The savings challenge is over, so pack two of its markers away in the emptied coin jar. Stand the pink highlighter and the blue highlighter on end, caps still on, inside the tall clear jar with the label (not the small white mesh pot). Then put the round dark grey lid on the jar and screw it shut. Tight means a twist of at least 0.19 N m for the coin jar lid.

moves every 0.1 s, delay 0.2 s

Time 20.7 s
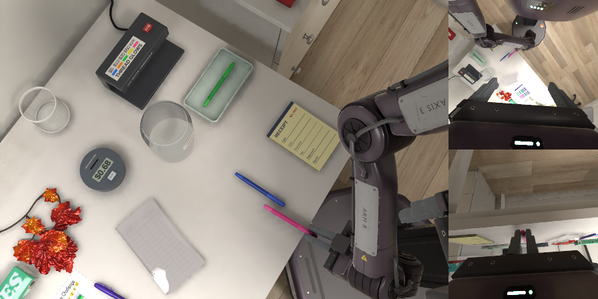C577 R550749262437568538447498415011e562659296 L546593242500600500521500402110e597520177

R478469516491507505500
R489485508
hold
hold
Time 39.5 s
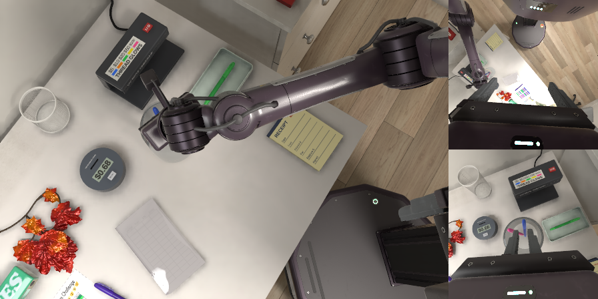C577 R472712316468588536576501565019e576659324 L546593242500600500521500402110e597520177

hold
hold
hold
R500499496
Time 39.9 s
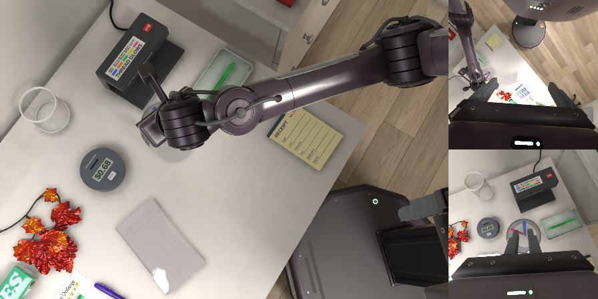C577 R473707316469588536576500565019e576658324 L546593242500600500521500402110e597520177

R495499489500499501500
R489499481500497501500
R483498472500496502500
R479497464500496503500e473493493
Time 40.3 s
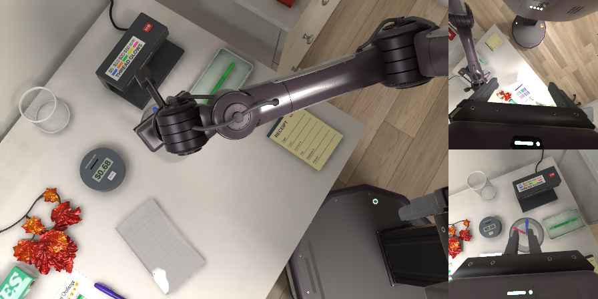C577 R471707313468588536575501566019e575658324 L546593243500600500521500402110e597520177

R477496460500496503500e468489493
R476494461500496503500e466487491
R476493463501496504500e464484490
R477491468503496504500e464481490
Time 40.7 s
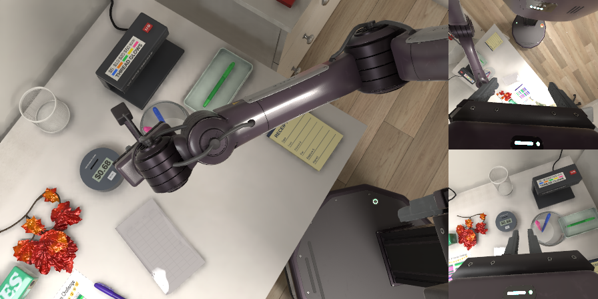C577 R461706297462586534571503570019e564655321 L546593242500600500521500402110e597520177

R479488476504497504500e465478490
R481486484504499504500e466475491
R482485494505501504500e469474491
R484484502505502503500e474475492
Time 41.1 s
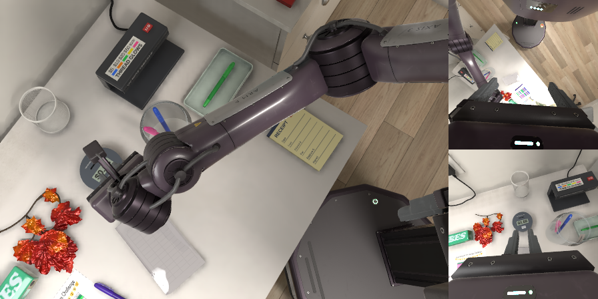C577 R450702285455582537567503574019e548647317 L546593242500600500521500402110e597520177

R486484507505502503500e478477493
R489485510505503503500e482480494
R493486510504503503500e486483495
R496489507503502502500e491488496
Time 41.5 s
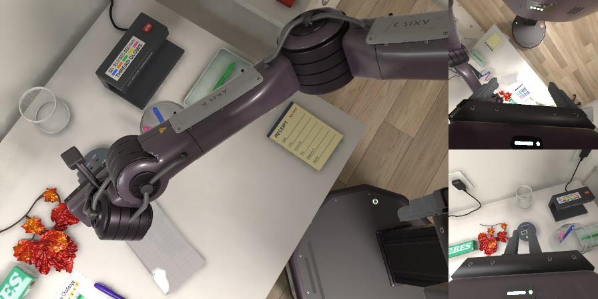C577 R442696287453576545569501572019e537636314 L546593242500600500521500402110e597520177

R498494503e495494496
hold
hold
hold
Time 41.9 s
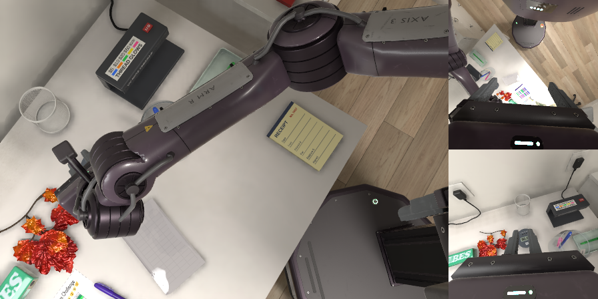C577 R440693289452573549571500570019e533631313 L546593242500600500521500402110e597520177

hold
hold
hold
R503498499
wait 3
R501499500 L502501499
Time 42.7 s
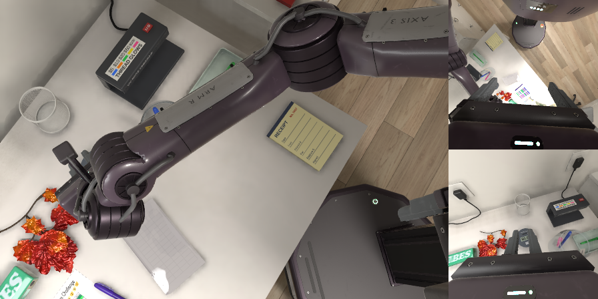C577 R441693289452573549571500570019e533631313 L546593242500600500521500402110e597520177

R501503500e498503498 L502504499e499506501
R502509499e498510498 L502510499e499512501
R502515499e499516498 L501515499e499517502
R502520499e499518498 L501520499e498520501
R502524499e499519497 L502525499e496522500
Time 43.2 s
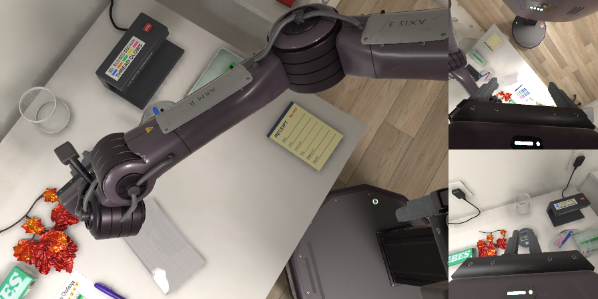C577 R440695289452573549571500570019e533634313 L546596242500600500521500402110e597522177

R501522499e499519497 L502524499e496521500
R501519499e499519497 L501520499e498520501
R502518500e499519498 L502519499e499520501
R502519500e499519498 L502519499e499520501
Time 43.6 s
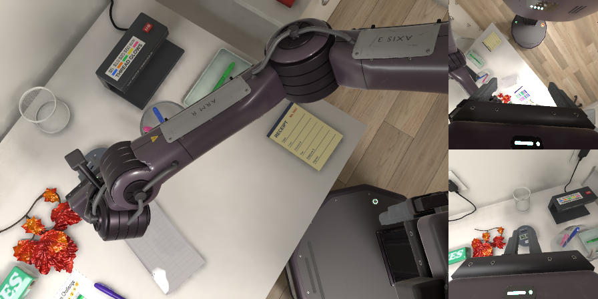C577 R440705289452573549571500570019e533643313 L546606242501600500521500402110e596531177

R502517500e498518498 L502518499e499520501
R502518499e498518498 L502518499e499520501
R501519499e499519498 L502519499e498520501
R501519499e499519497 L501520499e498520501
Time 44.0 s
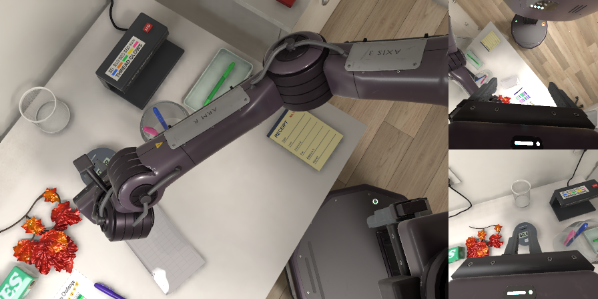C577 R441714289452573549571500570019e533651313 L546615242500600500521500402110e596540177

R501518500e499519498 L501520499e498520501
R502517500e499518498 L502519499e499520501
R502517499e498518498 L502517499e500520501
R501518499e498519498 L502518499e499520501
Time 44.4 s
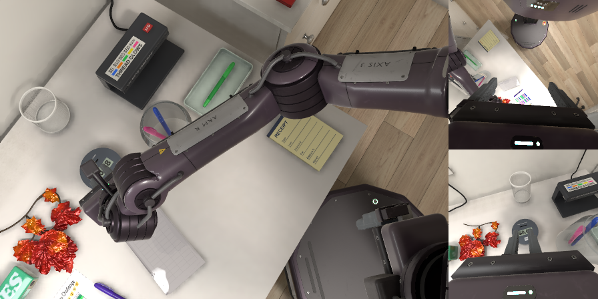C577 R440723289452573549571500570019e533660313 L546624242500600500521500402110e596549177

R501518499e499519498 L502519499e498520501
R502518500e499519498 L501519499e498520501
R502516499e499519498 L501517499e500520502
R501511499e499518499 L502512499e503518503
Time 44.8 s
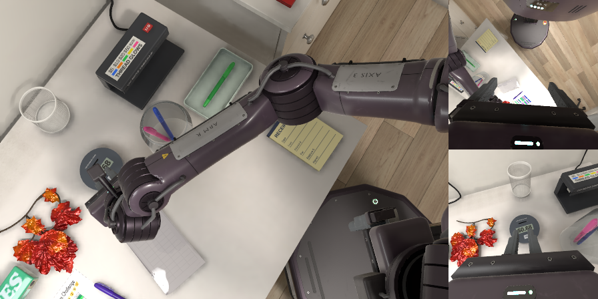C577 R440732289452573549571500570019e533669313 L546633242500600500521500402110e596558177

R501504500 L502505499e502510502
R502500500
hold
hold
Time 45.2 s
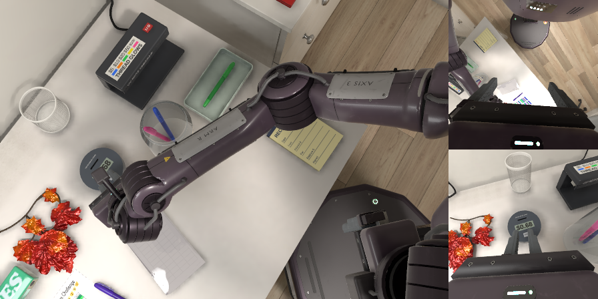C577 R440738289452573549571500570019e533677313 L546638242500600500521500402110e598565177

hold
R501499499500500500540
R501499499500500500540
R501498499500500500540
R502498499500500500540
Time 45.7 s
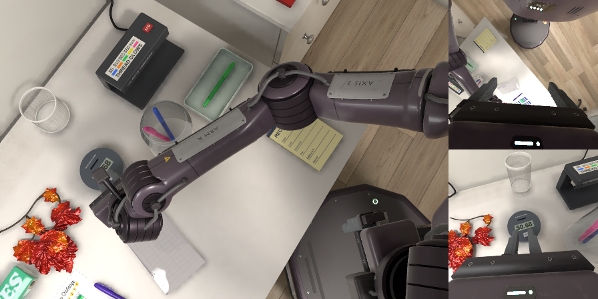C577 R440738289452573549571500570019e533676313 L546638242500600500521500402110e597565177

R502499500500500500540
R502500500500500500540
R501499500500500500540
R501499499500500500540
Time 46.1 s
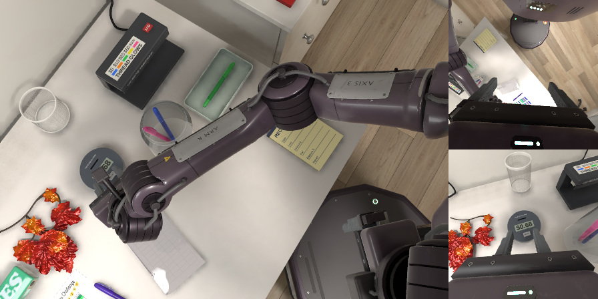C577 R441737289452573549571500570049e533676313 L546638242500600500521500402110e597565177

R501498499500500501540
R502498499500500501540
R502499500500500500500
hold
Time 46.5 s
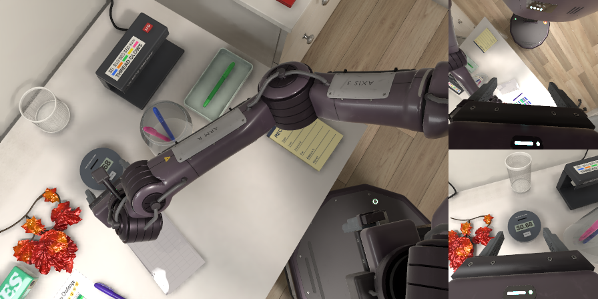C577 R440737289452573548571500570092e533676313 L546638242500600500521500402110e597565177

hold
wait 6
R500501501
R497505504
R494511508
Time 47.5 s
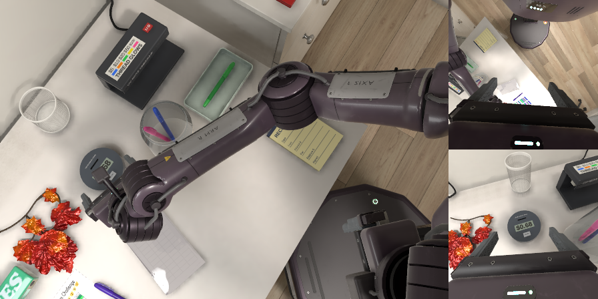C577 R441737289452573548571500570110e533676314 L546638242500600500521500402110e597565177

R491517512
R491519512
R492518509
R495517506
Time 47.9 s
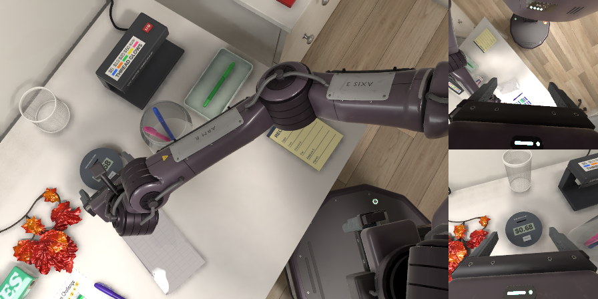C577 R437743293452573549571500570110e532675313 L546638242500600500521500402110e597565177

R497514504
R498511503
R499508501
R500504501
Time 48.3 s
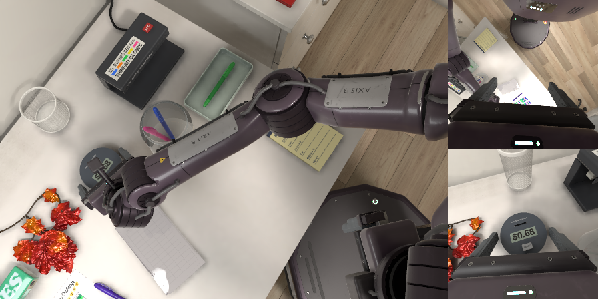C577 R434751297452573549571500570110e531675309 L546638242500600500521500402110e597565177

hold
hold
hold
R502498500500500500460
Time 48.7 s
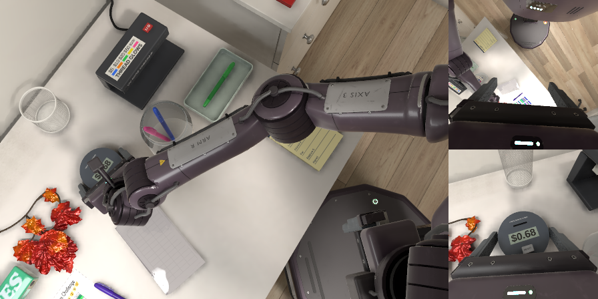C577 R433754297452573548571500570110e531675307 L546638242500600500521500402110e597565177

R502499500500500500460
R502499499500500500460
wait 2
R501498500500500500460
R501497500500500500490
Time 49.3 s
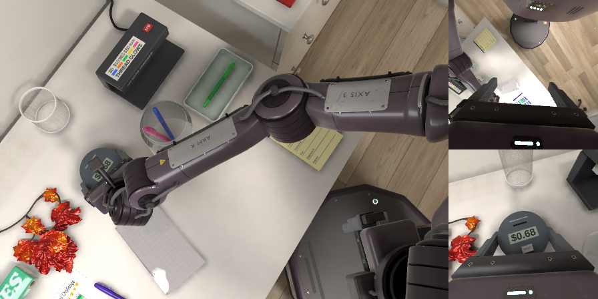C577 R433754297452573548571500570099e531675307 L546638242500600500521500402110e597565177

R502492499500500500490
R502483499500498500490
R503471500499494499500
R503460500498489498500
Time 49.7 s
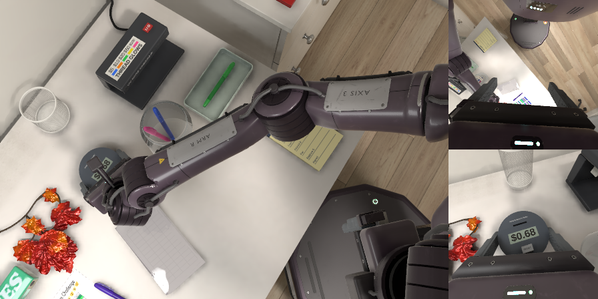C577 R433752297452574548571500571098e531675308 L546638242500600500521500402110e597565177

R504452500498484498500
R505449500498480498500
R506449500498478498500
R506449500498478498500
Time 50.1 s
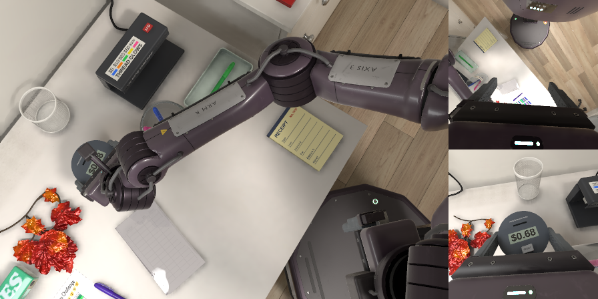C577 R435734297445576536555500583098e533671322 L546638242500600500521500402110e597565177

R508451500498478499500
R511456502498477500500
R519468507498477501500
R529481512498476502500
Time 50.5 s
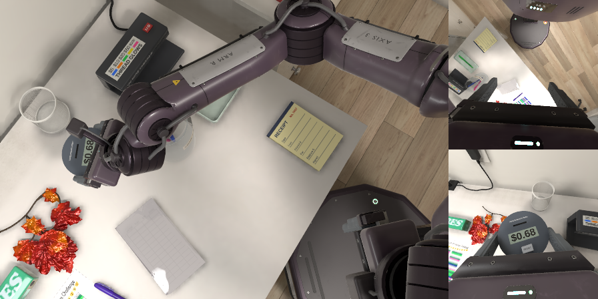C577 R438713297438577513524502597098e538663337 L546638242500600500521500402110e597565177

R536492516499476504500
R540497518499476505500
R541499518499475506500
R541499518499476508500
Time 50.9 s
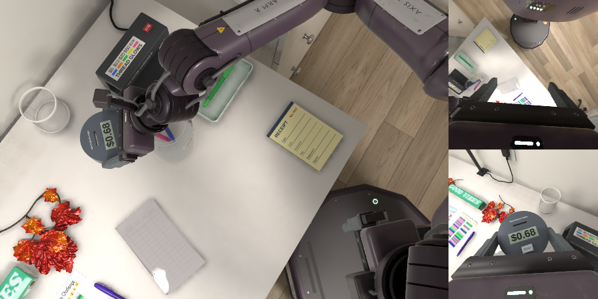C577 R450706304435575489488504599098e553655355 L546638242500600500521500402110e597565177

R540498517498477509500
R537498515499479508500 L501500499
R528498512499484506500
R518499508499490505500
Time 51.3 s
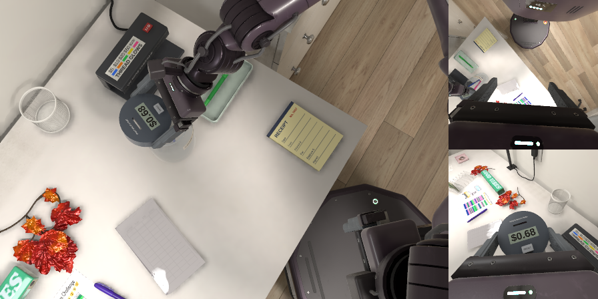C577 R468706312435567465454502589098e575635368 L546638242500600500521500402110e597565177

R509499503
hold
R501499500
hold
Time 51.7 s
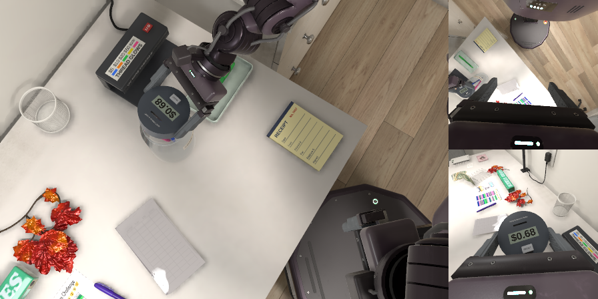C577 R474705315436563456443500582098e582625368 L546638243500600500521500402110e597565177

hold
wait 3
R500499499
hold
hold
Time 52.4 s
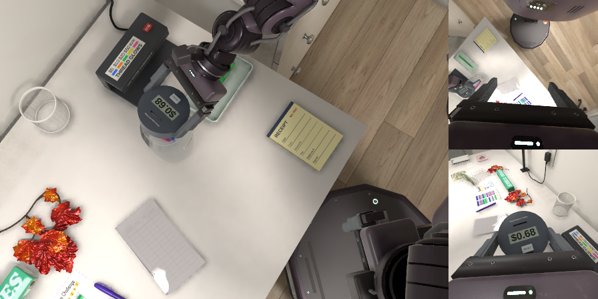C577 R474706315436563456444500583098e582625368 L546638243500600500521500402110e597565177

R502500500
R502507500
R502514501
R502514500
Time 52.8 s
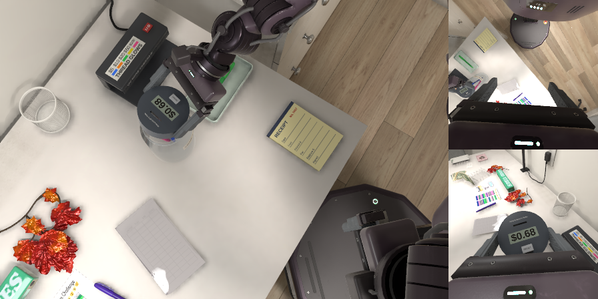C577 R474706315436563456444500583098e582626368 L546638242500600500521500402110e597565177

R502511499
R500505498
R498501497
R497499496
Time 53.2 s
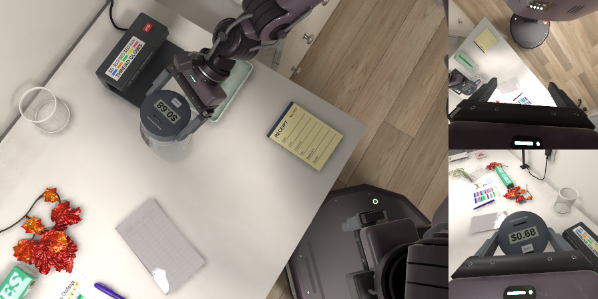C577 R474712315436563456444500583098e580628368 L546638243500600500521500402110e597565177

R497499495
R498500497502499497500
R499502499505499494500
R500503499505500493500
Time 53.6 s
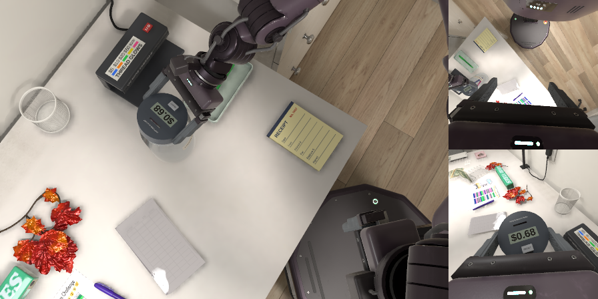C577 R473713314436564456443500582098e579630368 L546638242500600500521500402110e597565177

R501503499505501493500
R501505499
R502508500501500499500
hold
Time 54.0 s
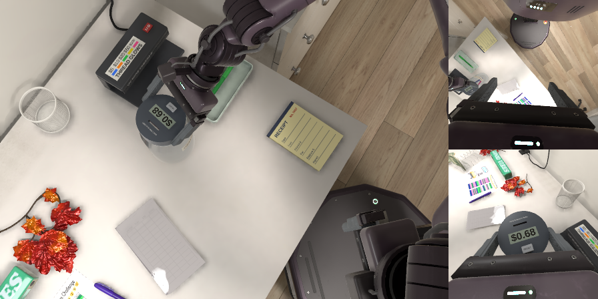C577 R472715314443573461443500582098e576634368 L546638242500600500521500402110e597565177

hold
hold
R501500499500500500514
hold
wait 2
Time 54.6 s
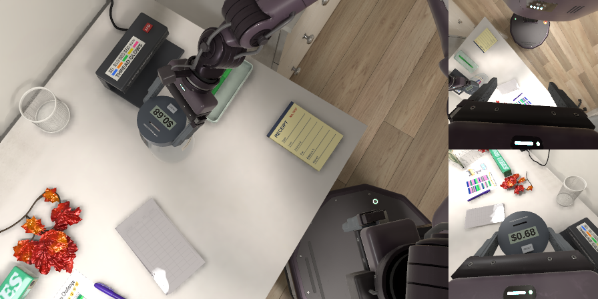C577 R472717314444573461443500582098e575635368 L546638242500600500521500402110e597565177

hold
hold
hold
R501499499502498498500
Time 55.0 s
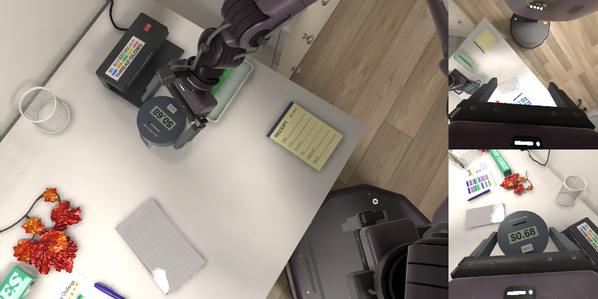C577 R472717314444573461443500582110e575635368 L546638243500600500521500402110e597565177

R501499499505495496500
R501499499508491494500
R501500500510488491500
R502500499511486488500
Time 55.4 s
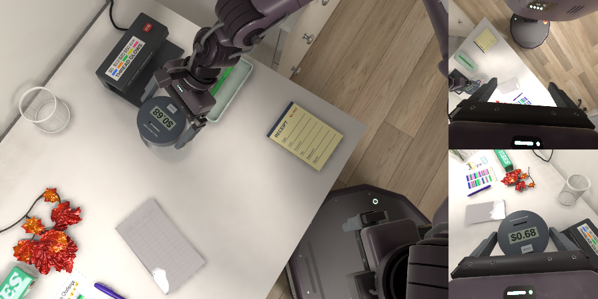C577 R472717314449577462439498579110e574637367 L546638242500600500521500402110e597565177

R502500499512485488500
R502500499513485489500
R502500499514485489500e462514477
R503500499514485491500
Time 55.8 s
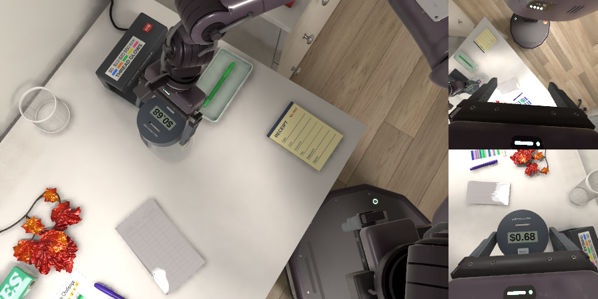C577 R472718314471590468423498564110e564647363 L546638243500600500521500402110e597565177

R502499499515485493500e468494479
R502500499514486493500e470479481
R501499500513488494500e471474481
R502499501512489494500e475473481
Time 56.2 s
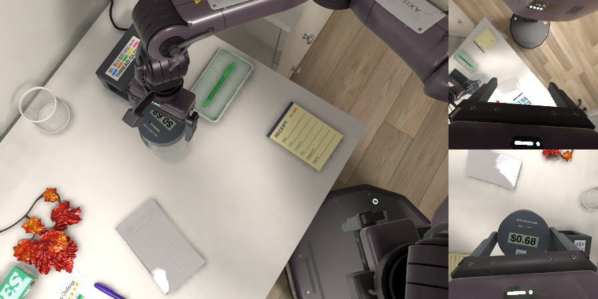C577 R473718314489598483410497543110e549650354 L546638242500600500521500402110e597565177

R502499500509490495500e480477483
R501498501507494496500
R502499501504497498500e491493492 L502499499
hold
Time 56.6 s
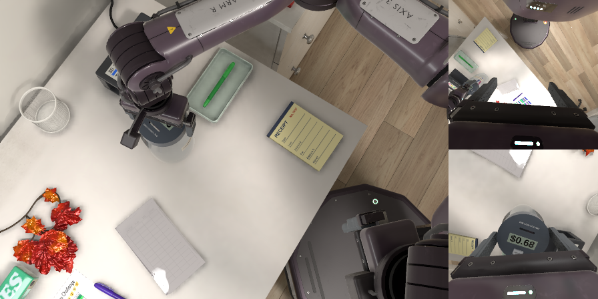C577 R473718314499600498404500528110e540638347 L546638242500600500521500402110e597565177

hold
hold
R501499499500500500460
R501499499500500500460
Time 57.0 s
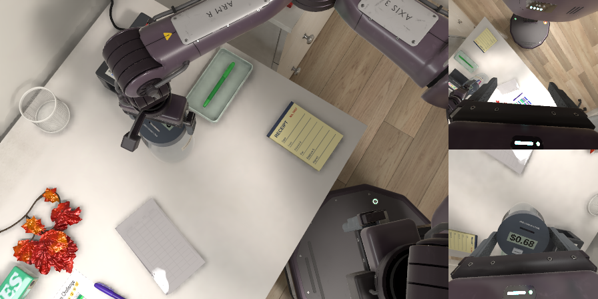C577 R473718314500600500404500527110e538636345 L546638242500600500521500402110e597565177

R501499499500500500460
hold
R502499499500500500460
R502499499500500500490
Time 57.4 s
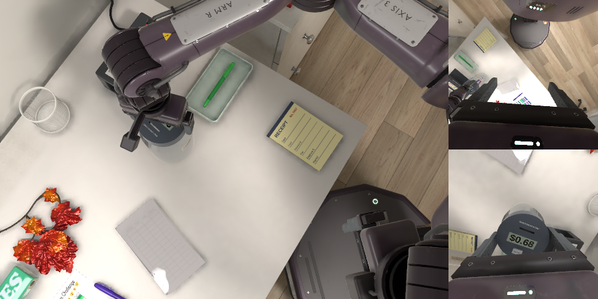C577 R473718314500600500404500527099e538636345 L546638242500600500521500402110e598565177

R502499499500500500490
R501500499500500500490
R501502499
R501505499500502500500e497497498
R501508500500506500500e497496498
R501510500500516500500e498496498
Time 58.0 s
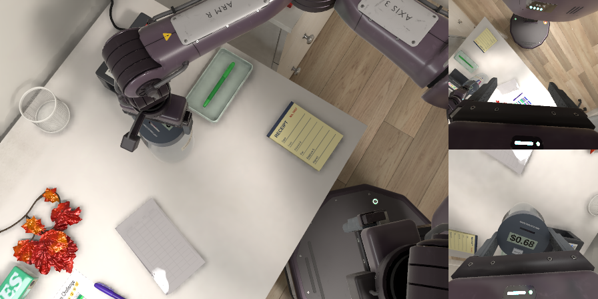C577 R473718314500600500404500527099e538636345 L546638242500600500521500402110e597565177

R501511500500528500500e498492497
R501511500500537500500e497489495
R502512500500542500500e499494498
R502512500500545500500e500502500
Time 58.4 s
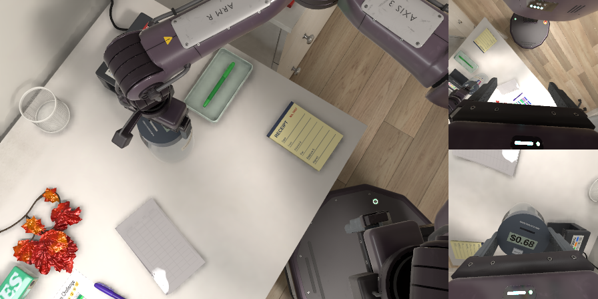C577 R473718314500600500413500550099e537632344 L547638242500600500521500402110e597564177

R502512500500546500500e500501500
R502512500500546500500e499502499
R502512500500545500500
R502512500500545500500e499503499
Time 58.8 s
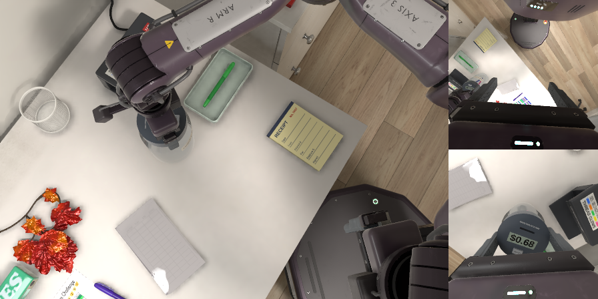C577 R473718314500600500463500593099e537629343 L547638242500600500521500402110e597565177

R502512500500546500500e499502499
R502512499500546500500
R502513499500546500500e500506501
R502513500499545500500e499502499
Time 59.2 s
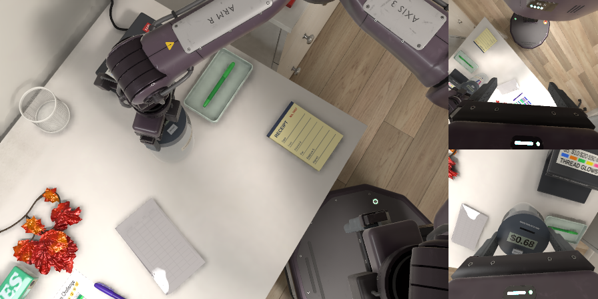C577 R473719314500600500532500595099e537629343 L547638242500600500521500402110e597565177

R502513499500545500500
R502513499500545500500
R501513500499543500500e499504499
R501513500499537500500e499501499
